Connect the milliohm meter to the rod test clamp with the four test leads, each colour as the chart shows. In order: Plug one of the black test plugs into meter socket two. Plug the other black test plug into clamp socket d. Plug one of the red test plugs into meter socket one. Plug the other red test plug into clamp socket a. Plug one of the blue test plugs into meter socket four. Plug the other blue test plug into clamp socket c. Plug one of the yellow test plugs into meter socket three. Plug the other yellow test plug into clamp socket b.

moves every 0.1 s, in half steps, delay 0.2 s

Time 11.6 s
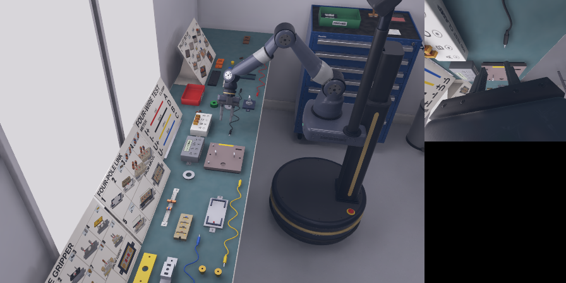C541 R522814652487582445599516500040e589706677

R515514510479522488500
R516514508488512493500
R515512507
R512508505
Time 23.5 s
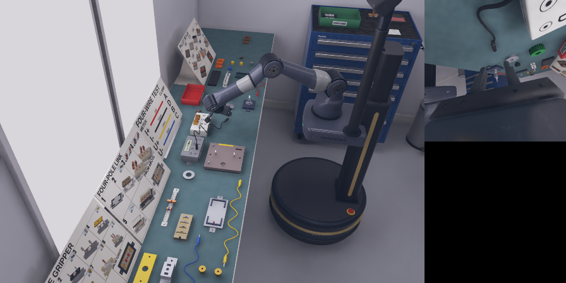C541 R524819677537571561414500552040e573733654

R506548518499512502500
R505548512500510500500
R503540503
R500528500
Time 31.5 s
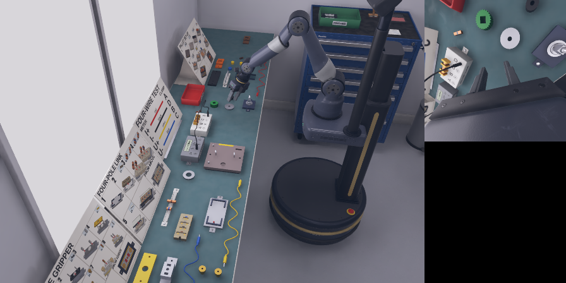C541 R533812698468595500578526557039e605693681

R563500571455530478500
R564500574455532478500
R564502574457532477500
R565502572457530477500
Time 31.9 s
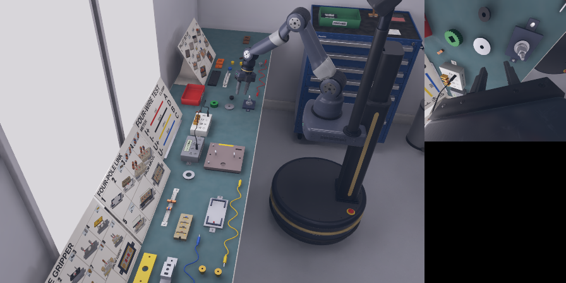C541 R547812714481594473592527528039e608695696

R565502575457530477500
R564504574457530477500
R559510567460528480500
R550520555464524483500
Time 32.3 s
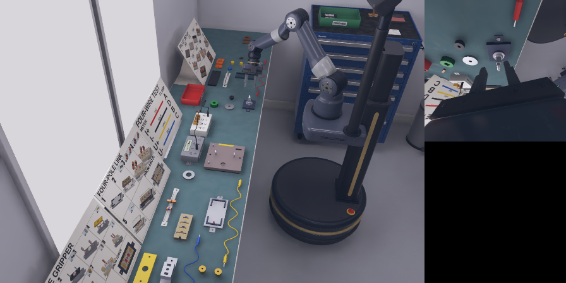C541 R560813730487584448599515499039e610704715

R536526538473516488500
R524524525485508493500
R517518514
R509510505
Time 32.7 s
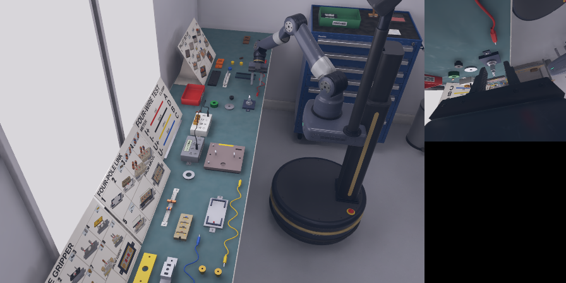C541 R570817742486571431598500481039e613717730

hold
R500500500
hold
hold
hold
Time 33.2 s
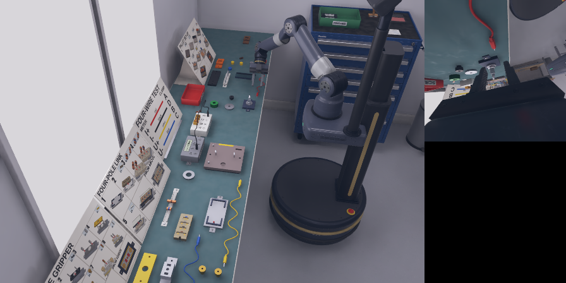C541 R571819743487571430598500481039e613720733

hold
hold
R501498496
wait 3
R504510498500502500485
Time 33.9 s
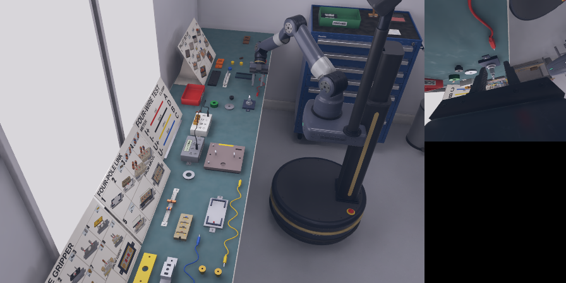C541 R571819743487571430598500481039e613719733

R508522499500504500500
R508538499500506500500
R507548498500506500500
R504546498
R504538498502502501500
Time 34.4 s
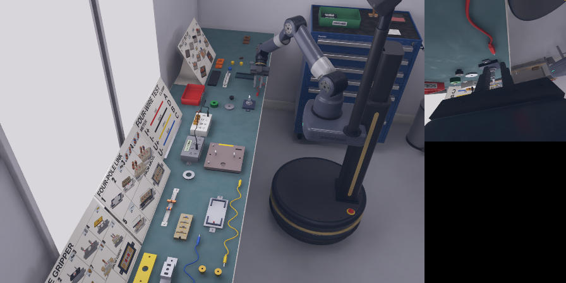C541 R572824743485570431598500478024e613722734

R501528498
R501518498
hold
hold
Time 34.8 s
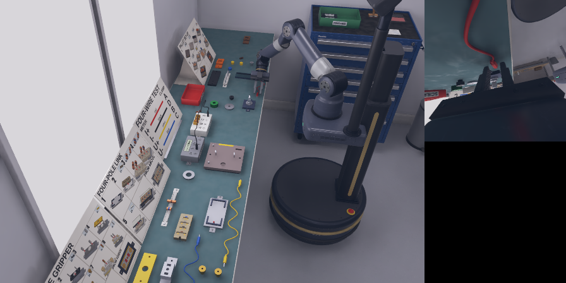C541 R573833742483571431597500476024e612727737

R503498500500500500476
hold
hold
hold
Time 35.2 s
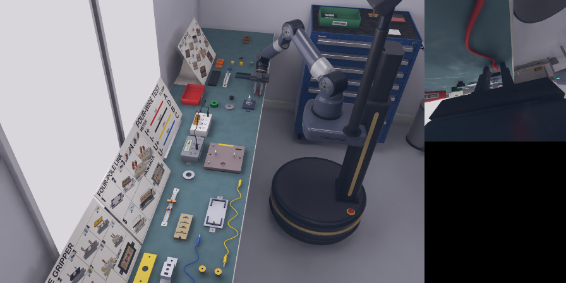C541 R573834742483571431597500476022e612727737

hold
hold
R498484499
R498466496503498500500
R497448482507494504500
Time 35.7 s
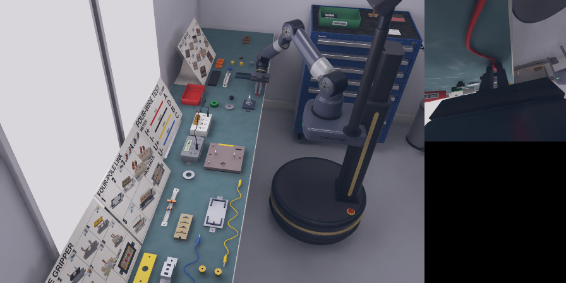C541 R573834742483571431597500476011e612727737

R495442462514488509500
R490450434519484511500
R486468410521482512500
R484478401523480514500
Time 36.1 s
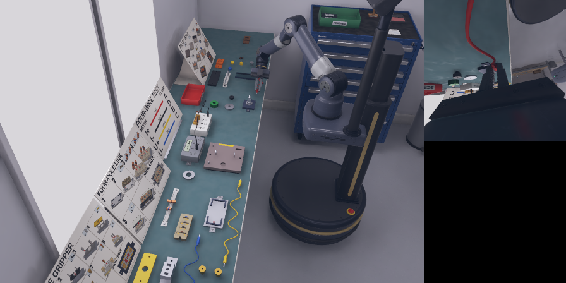C541 R572824739484574435598504481011e613717731

R485480399523480514500
R483482402521480515500
R481484401523480516500
R481488398524480515500
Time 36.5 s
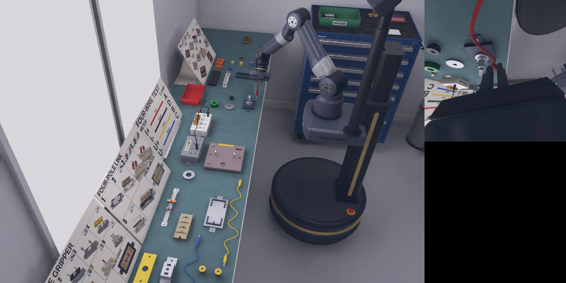C541 R569819719485583446599516497011e612702714

R481490398523480514500
R480494400523480514500
R478496404521482515500
R481498401521480515500
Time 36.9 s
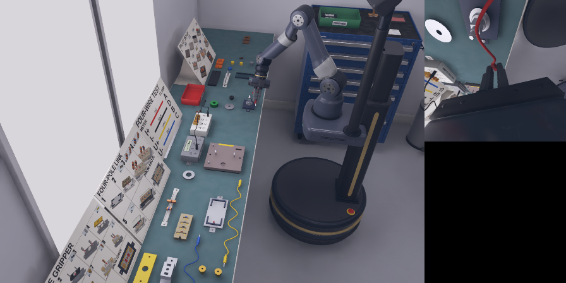C541 R564816696483589458595526516011e613692697

R480498400523480514500
R475498401523480514500
R473498402521480515500
R472498399521480515500
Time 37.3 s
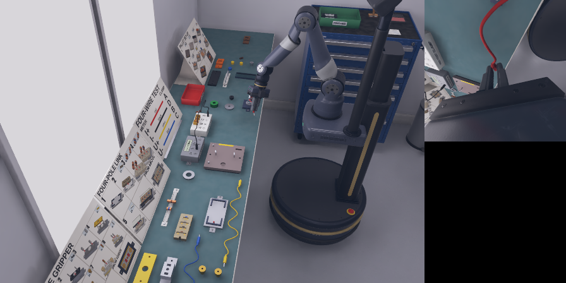C541 R560816675478593471589531534011e613688681

R474498400521480515500
R471498403521480515500
R469496406521482515500
R463494404523482514500
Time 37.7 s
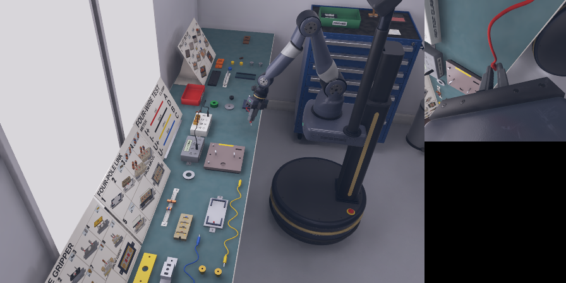C541 R554816653471594484578533553011e613687665

R457492404523480514500
R445490415521480515500
R432486425521480515500
R419484438521482515500
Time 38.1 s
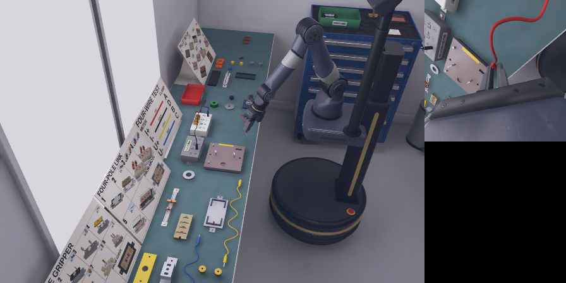C541 R546815632463593495566530569011e611690651

R411484444523480516500
R412482450524480515500
R409478450524480515500
R406476450523480516500
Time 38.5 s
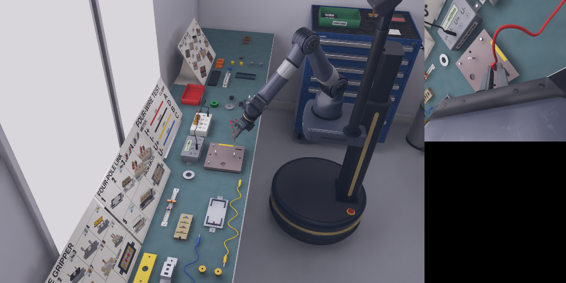C541 R529812617453588504552524582011e606697641

R408476452521480515500
R402478458521480515500
R400482466521480515500
R399494486523480516500
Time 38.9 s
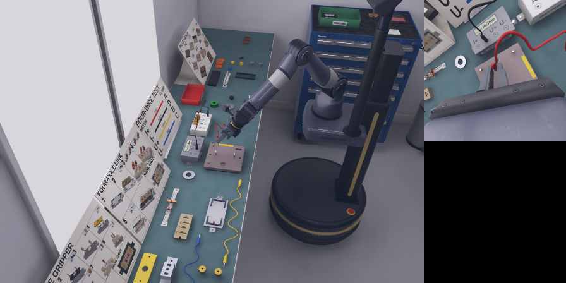C541 R509808605443581511536513592011e598707633

R408510504521482515500
R439532511514488509500
R471546510506494505500
R492540506
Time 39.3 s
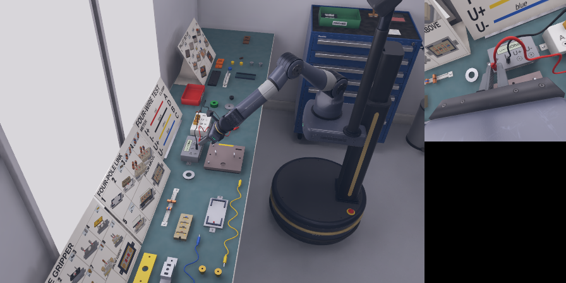C541 R487807601433573515522500598011e589720629

R500526503
R502512501
R502504501
hold
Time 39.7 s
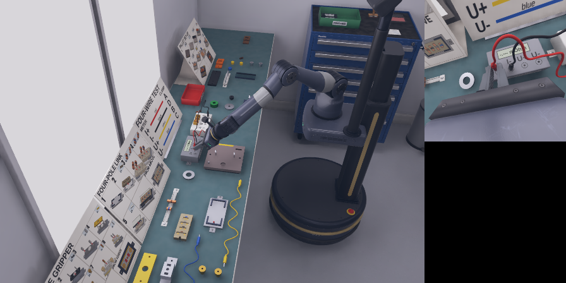C541 R483816601431571515520498598011e585727628

R503500503
hold
hold
hold
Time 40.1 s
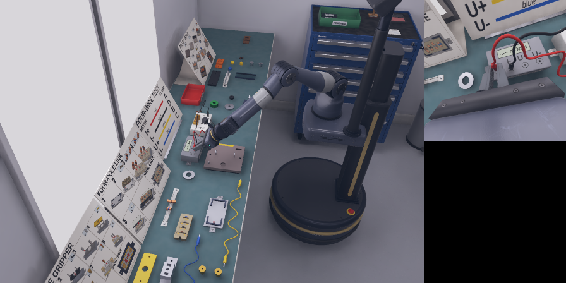C541 R483816601431571515520498598011e585728628

hold
hold
R503496503
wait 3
R503504503
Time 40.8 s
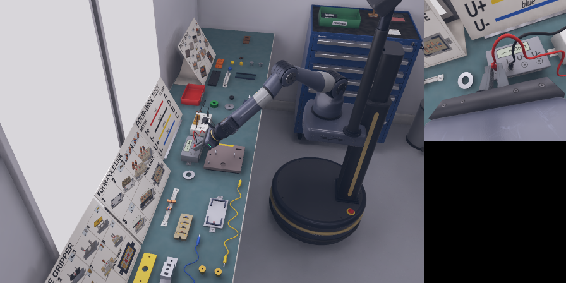C541 R483816602431571515520498598011e585728628

R503510503
R503514500
R501514498
R502514501
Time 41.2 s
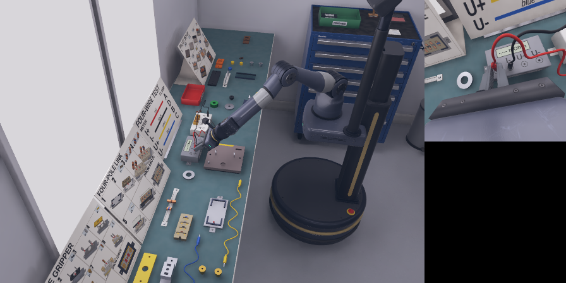C541 R483818602431571515520498598011e585728628

R502518504
R502522504
R502524504
R503524503501500498500
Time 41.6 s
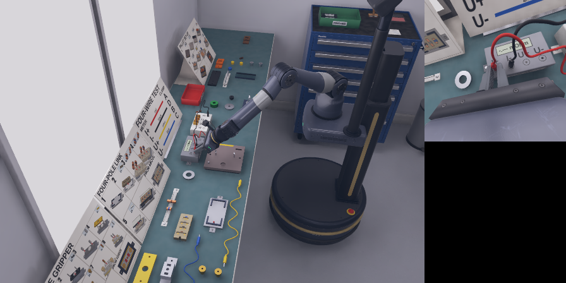C541 R483821601431570515519499598011e584730627

hold
R503506503
R503496503
R503494503
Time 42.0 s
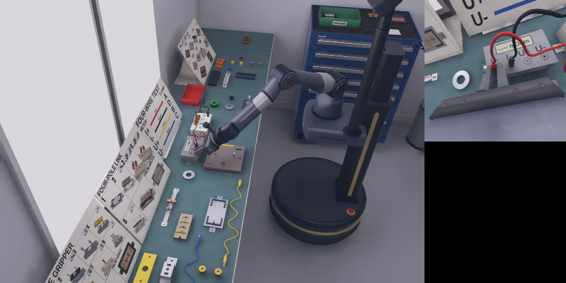C541 R483823601430569515520498598011e584732626

hold
hold
R503494503500500500515
R506494502500500500511
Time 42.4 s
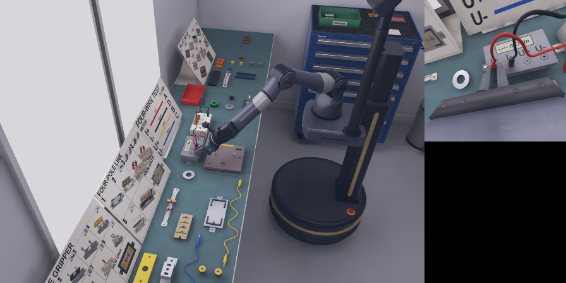C541 R483823601431571515519498598011e584731627

R515486497
R528476495501500498518
R545458496503496490500
R558448499505490478500
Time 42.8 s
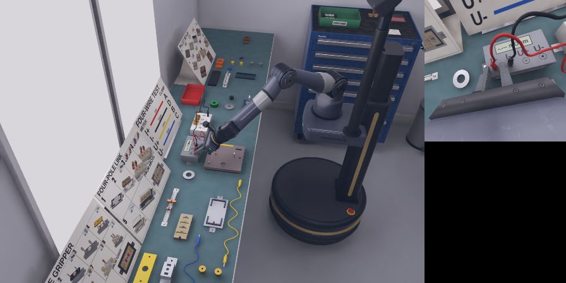C541 R485821601431571515519498598022e585730627

R564456517508484465500
R565476538513480453500
R559492554512478448500
R555500562512478445500
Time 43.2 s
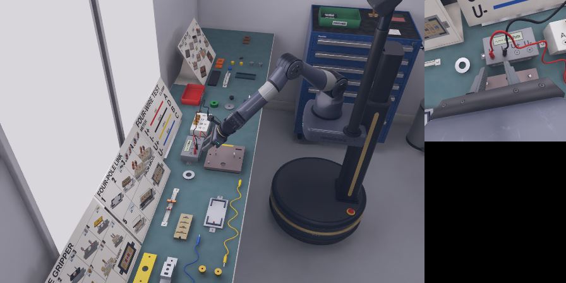C541 R496812602441580514512492599040e591718629

R551504566512478445500
R550504568512476445500
R548504571512476448500
R547504575512476448500
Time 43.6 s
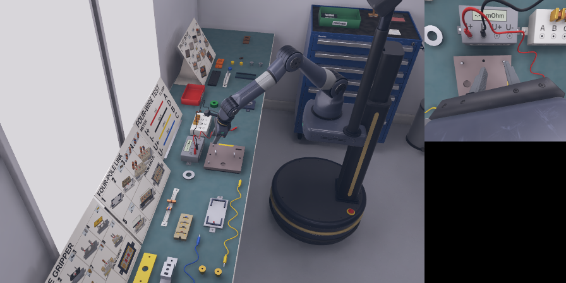C541 R507812614473595515490481598040e590714637

R547502575514478446500
R545500574514478446500
R545500574514478446500
R545502574514478446500
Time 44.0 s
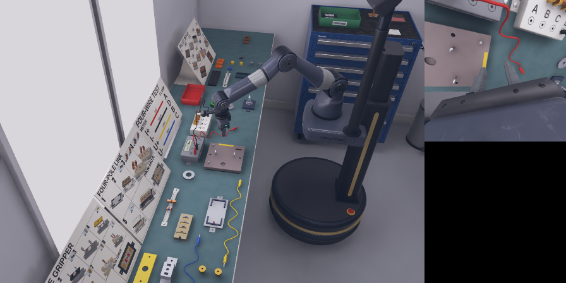C541 R517813630507597523465481592040e584718642

R542504574512478448500
R542508569513478451500
R538516558512482458500
R533522545508486468500
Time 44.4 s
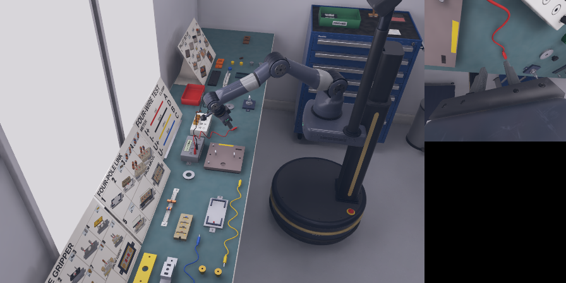C541 R526813645539585536444490583040e577728645

R523520529504492483500
R516516518
R508510512501500498500
hold
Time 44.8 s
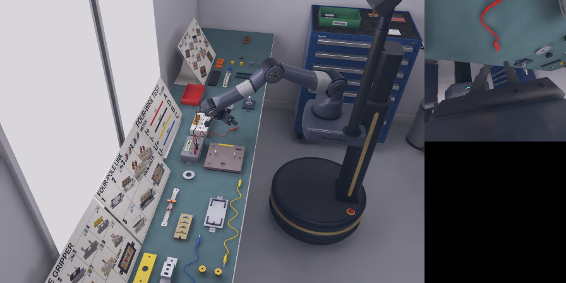C541 R532817655553572546435500576040e574736647

R502500504
hold
hold
hold
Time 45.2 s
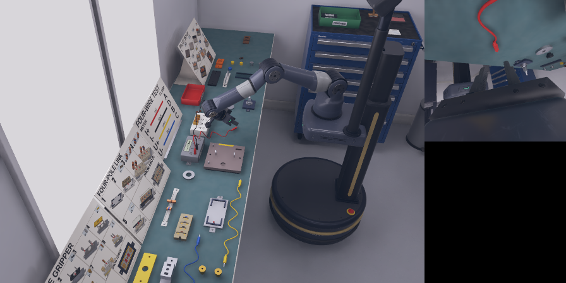C541 R533819656554571546435500576040e573736647

R504508508500500500485
R506518518
R509534523500502500500
R509546523
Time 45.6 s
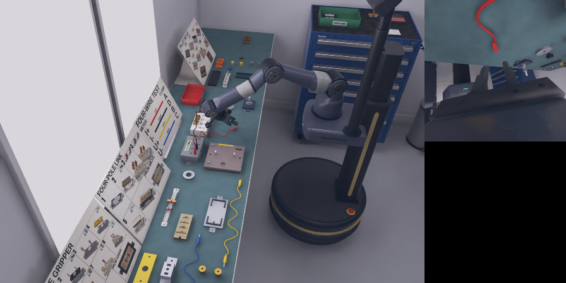C541 R533820658554571546435500576031e573736648

R507548514500502500500
R505542507
R503532503
R504520501
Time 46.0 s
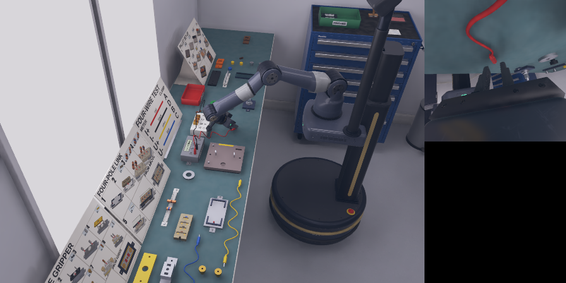C541 R534830661555570545436500577025e571741650

R503508500
hold
R502500501499500502475
hold
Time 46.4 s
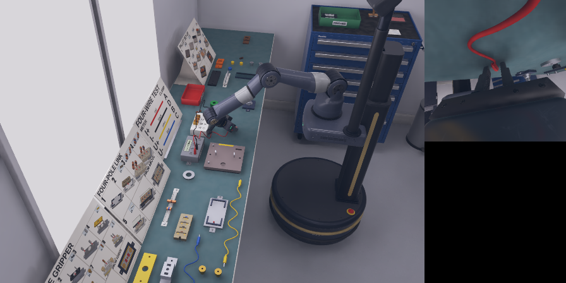C541 R535834661554570546436500577025e571744649

R502500501
hold
hold
hold
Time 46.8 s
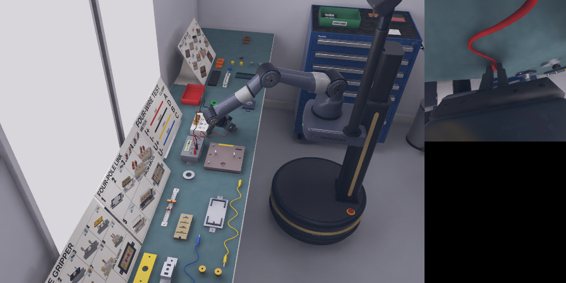C541 R535834661554571545436500577011e571743650

R503484500
R501468498499502504500
R495454496496508520500
R488454493492516535500
R478454489488520545500
R469458484487522549500
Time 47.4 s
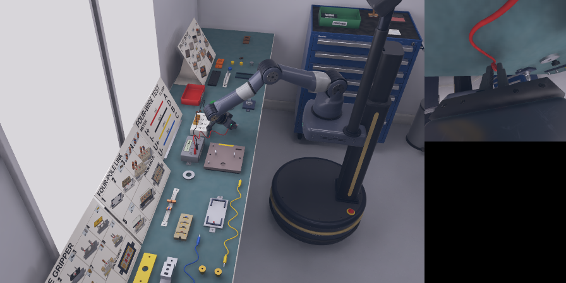C541 R534828661551575543438497578011e573736650

R463462482486524551500
R459466481486522551500
R456468481488522552500
R456466481488522552500
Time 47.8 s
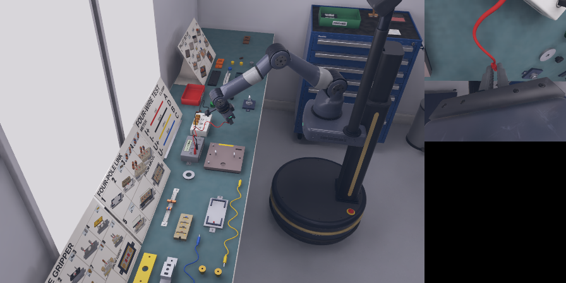C541 R528820657527592529455485588011e581719654

R453468482485522552500
R450468482485522552500
R448470485488524552500
R448472488488522552500
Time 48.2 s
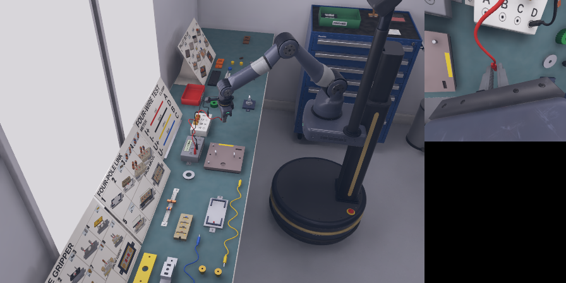C541 R518813653494598518477481596011e589707656

R444478492488522552500
R443484499489522551500
R453494503489518541500
R466500506492512532500
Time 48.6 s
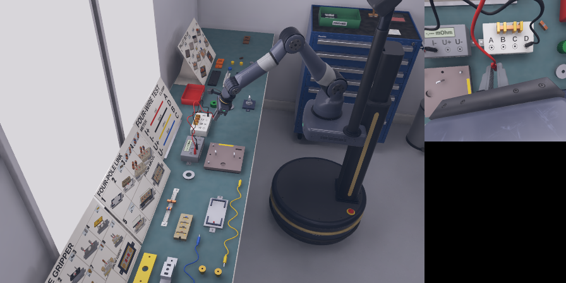C541 R505808650459590512501487599011e594702656

R474502509494510526500
R478506508495510525500
R479522506495510522500
R483538504496508517500
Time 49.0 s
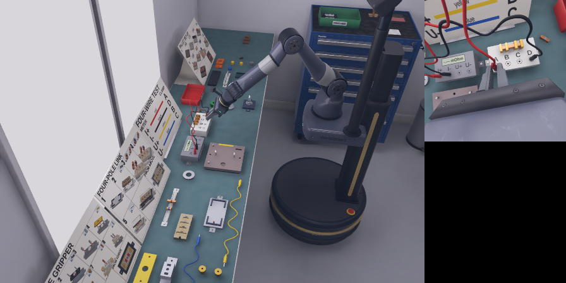C541 R497807651439578512514495599011e593703656

R489540504
R496524502
R502510501
R503504503
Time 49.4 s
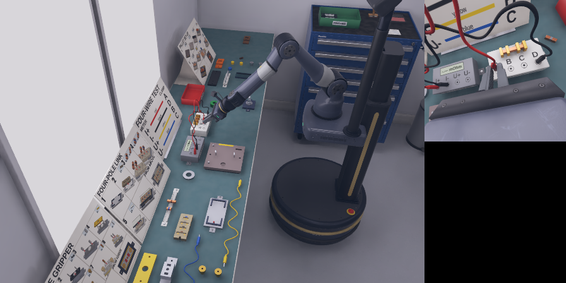C541 R493815652431571514519500598011e588709654

hold
hold
hold
R504502501
